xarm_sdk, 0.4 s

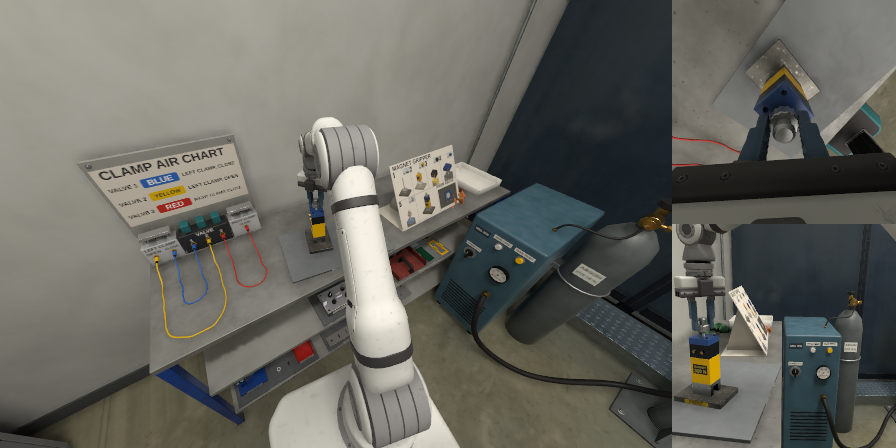R 678 -84 213, 0 0 -100, -70 -71 1, 30. Camera 1 118 727, 69 -29 -66, -39 -92 0
arm.set_servo_cartesian([677.7, -84.5, 213.0, 179.7, 0.0, -44.5])
arm.set_gripper_position(230)

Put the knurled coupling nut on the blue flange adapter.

arm.set_servo_cartesian([677.2, -84.2, 210.6, 180.2, 0.2, -44.5])
arm.set_gripper_position(3)
